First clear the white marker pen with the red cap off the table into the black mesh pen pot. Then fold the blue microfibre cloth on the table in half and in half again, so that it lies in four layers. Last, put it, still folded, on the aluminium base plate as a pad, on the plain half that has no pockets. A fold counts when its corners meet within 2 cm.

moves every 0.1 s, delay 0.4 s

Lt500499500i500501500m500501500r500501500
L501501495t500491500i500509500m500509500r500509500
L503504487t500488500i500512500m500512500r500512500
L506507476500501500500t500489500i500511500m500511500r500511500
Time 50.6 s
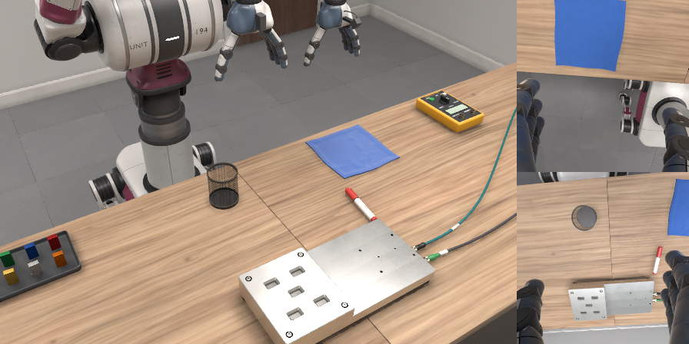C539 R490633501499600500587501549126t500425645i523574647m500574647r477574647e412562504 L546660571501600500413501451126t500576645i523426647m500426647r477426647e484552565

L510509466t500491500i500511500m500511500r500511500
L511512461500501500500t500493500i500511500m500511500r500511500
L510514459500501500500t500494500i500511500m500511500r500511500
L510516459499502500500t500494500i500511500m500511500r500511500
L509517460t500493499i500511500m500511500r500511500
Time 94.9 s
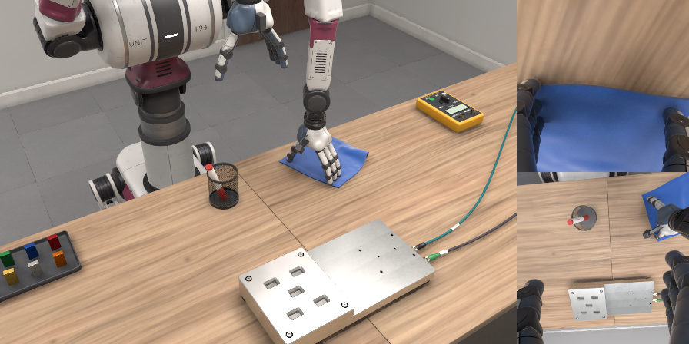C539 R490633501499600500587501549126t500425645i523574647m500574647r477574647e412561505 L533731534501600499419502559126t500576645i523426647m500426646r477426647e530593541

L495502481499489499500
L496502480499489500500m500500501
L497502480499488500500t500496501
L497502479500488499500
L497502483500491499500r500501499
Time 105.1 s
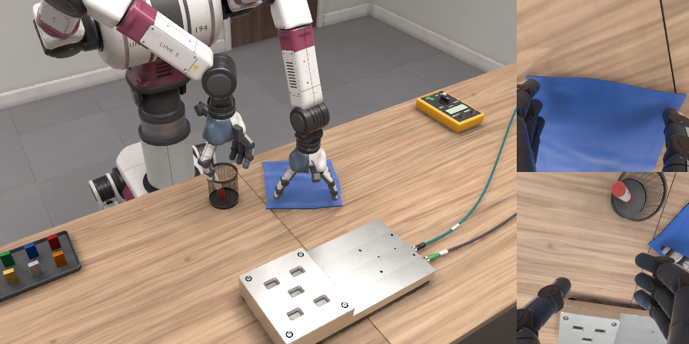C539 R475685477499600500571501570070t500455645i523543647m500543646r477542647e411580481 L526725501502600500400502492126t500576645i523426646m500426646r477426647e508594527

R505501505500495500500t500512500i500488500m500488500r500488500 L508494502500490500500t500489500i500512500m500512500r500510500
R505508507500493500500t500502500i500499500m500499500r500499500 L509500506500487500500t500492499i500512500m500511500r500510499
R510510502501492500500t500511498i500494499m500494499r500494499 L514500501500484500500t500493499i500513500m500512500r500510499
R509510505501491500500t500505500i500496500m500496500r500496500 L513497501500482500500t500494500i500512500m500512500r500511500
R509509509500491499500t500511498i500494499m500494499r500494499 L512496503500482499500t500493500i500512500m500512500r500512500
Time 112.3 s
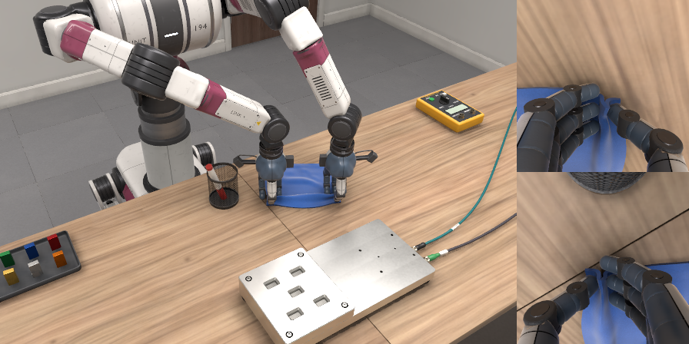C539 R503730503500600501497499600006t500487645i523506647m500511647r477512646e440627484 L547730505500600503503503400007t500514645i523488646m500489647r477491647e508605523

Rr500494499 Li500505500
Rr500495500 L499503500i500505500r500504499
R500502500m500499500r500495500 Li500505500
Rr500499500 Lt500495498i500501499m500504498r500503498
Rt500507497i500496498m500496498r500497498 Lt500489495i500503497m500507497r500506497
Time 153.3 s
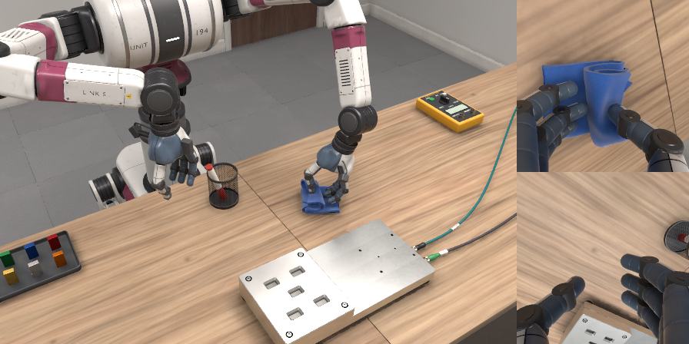C539 R448683461500600500543500590039t500471645i523528647m500528647r477527647e369610458 L534723501467594501406467502022t500514645i523465647m500475647r477464647e539603543

hold
hold
L500498500500500498500t500518500i500504500m500504500r500505500
L500496501500500495500t500527500i500496500m500496500r500496500
L499495501500500492500t500533500i500487500m500487500r500488500
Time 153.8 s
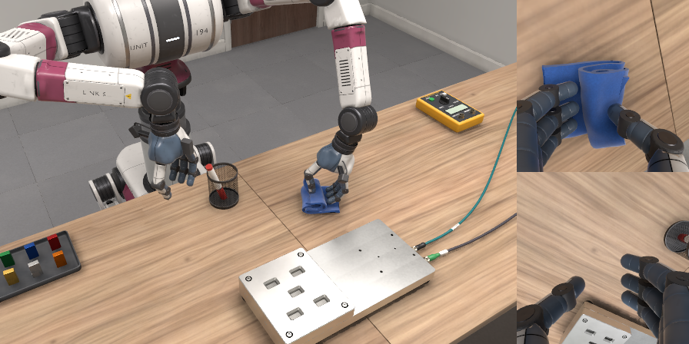C539 R448683461500600500543500590039t500471645i523528647m500528647r477527647e369610458 L534723501467594501406467502031t500514645i523465647m500466647r477464647e539603543

L498494500500500490500t500533500i500478500m500478500r500478500
L499495499500500488500t500525500i500480500m500480500r500480500
L500496500500500487500
L501497500500500487500
L502498499500500487500
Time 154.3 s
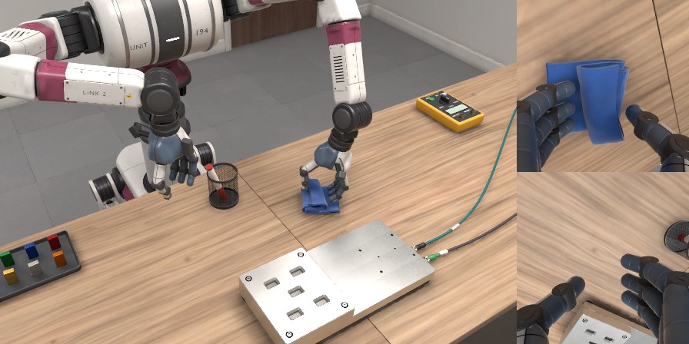C539 R448683461500600500543500590039t500471645i523528647m500528647r477527647e369610458 L534722501475597501403475502063t500539645i523459647m500459647r477459647e536599542

L503499499500500488500
L503499499500500490500
L502499499500500492500
L502500499500500494500
hold
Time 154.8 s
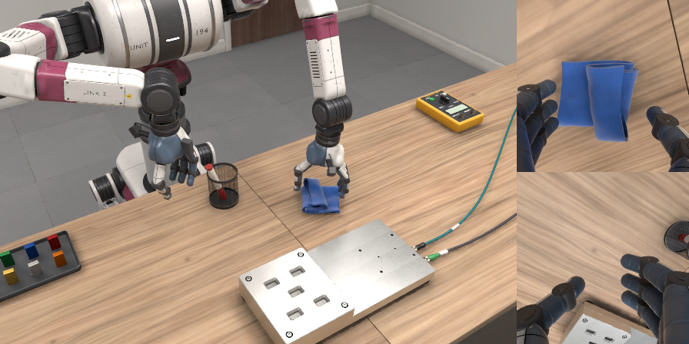C539 R448683461500600500543500590039t500471645i523528647m500528647r477527647e369610458 L535720501497600500400497502099t500558645i523442647m500442647r477442647e521592535

hold
L500500500
hold
hold
L501502500
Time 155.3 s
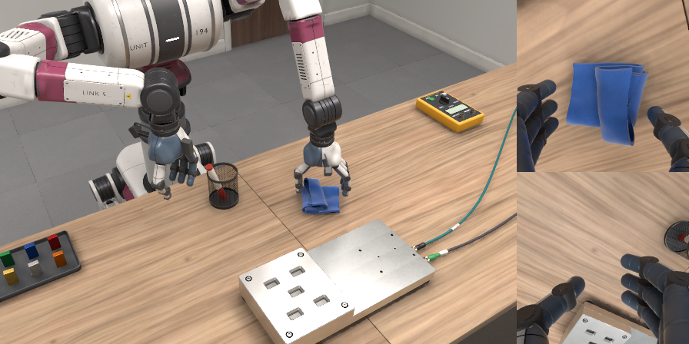C539 R448684461500600500543500590039t500471645i523528647m500528647r477527647e369610458 L536720500508600500400508502099t500559645i523442647m500442647r477442647e512591531

L501505500
L502507500
L503507499
L505505499
L507503499
L508502500
L510501500
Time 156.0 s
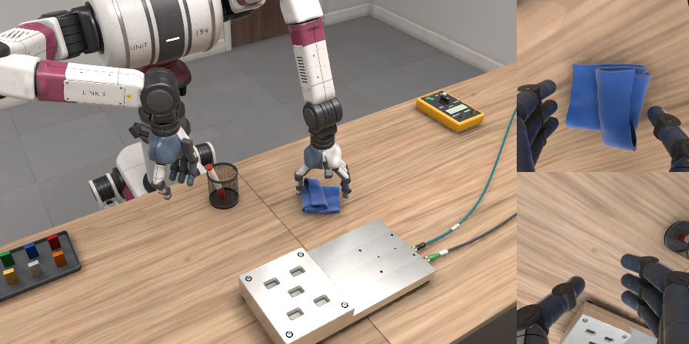C539 R448684461500600500543500590039t500471645i523528647m500528647r477527647e369610458 L537722500508600500400508502099t500559645i523442647m500442647r477442647e512592530

L511501500
L511501500
L510501500
L510501500
L509502500
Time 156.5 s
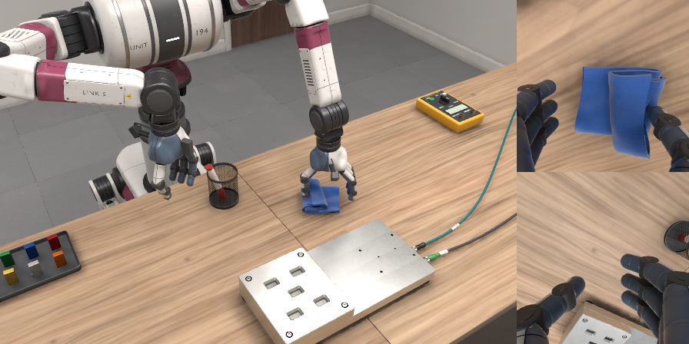C539 R448683461500600500543500590039t500471645i523528647m500528647r477527647e369610458 L541723500508600500400508502099t500559645i523442647m500442647r477442647e515595530

L509502500
L510501500
L510500500
L509500500
L509501500
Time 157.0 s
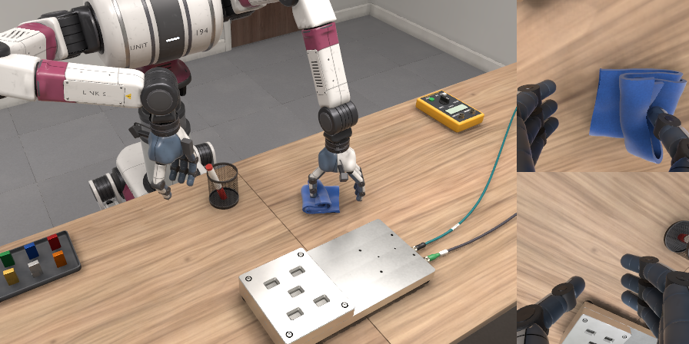C539 R448683461500600500543500590039t500471645i523528647m500528647r477527647e369610458 L546724500507600500400507502099t500559645i523442647m500442647r477442647e519596531

L508500500
L507500501
L506499500
L504500500
L502500500
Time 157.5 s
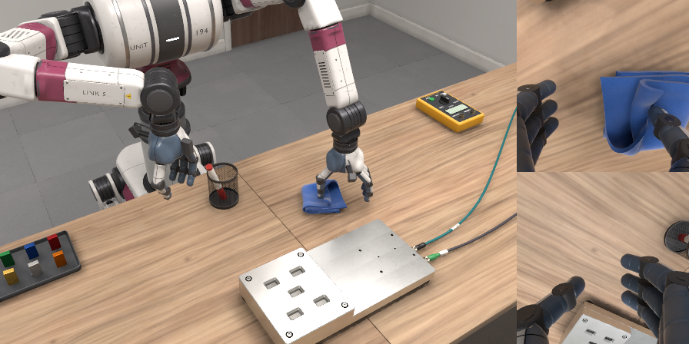C539 R448683461500600500543500590039t500471645i523528647m500528647r477527647e369610458 L551725500508600500400508502099t500559645i523442647m500442647r477442647e522598532

hold
hold
L500498499
L501496499
L501494500
L501493501
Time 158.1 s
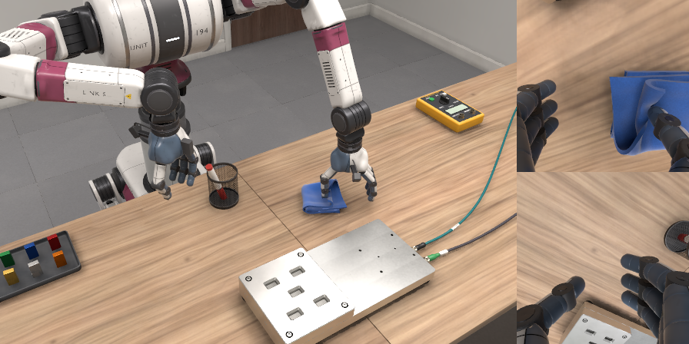C539 R448683461500600500543500590039t500471645i523528647m500528647r477527647e369610458 L553724500508600500400508502099t500559645i523442647m500442647r477442647e523598533

L501491500
L501490500
L501490500
L501491500
L500491500
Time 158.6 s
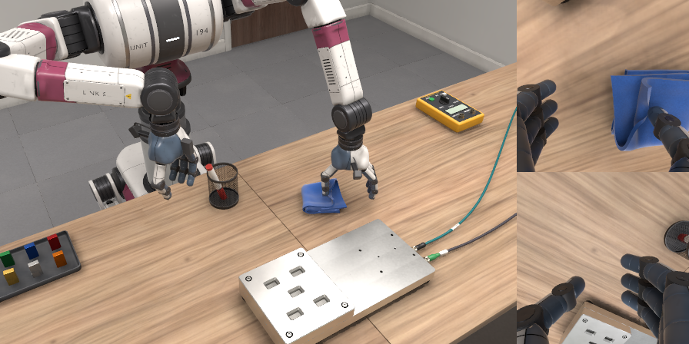C539 R448683461500600500543500590039t500471645i523528647m500528647r477527647e369610458 L554722500508600500400508502099t500559645i523442647m500442647r477442647e523597533

L499492501
L499494501
L500496500
hold
hold
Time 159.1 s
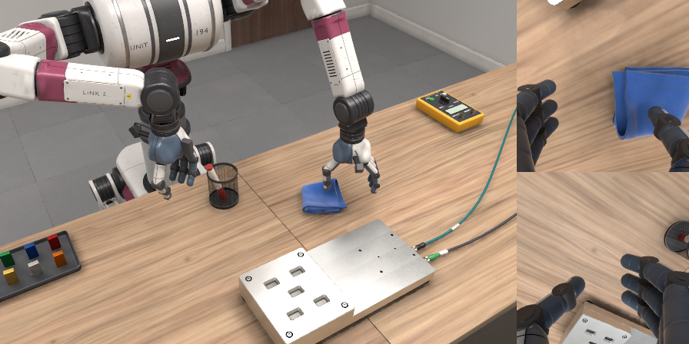C539 R448684461500600500543500590039t500471645i523528647m500528647r477527647e369610458 L554717500508600499400508502099t500559645i523442647m500442647r477442647e522593535

hold
L498500498
L495501497
L492502497
L490504497
L489505496
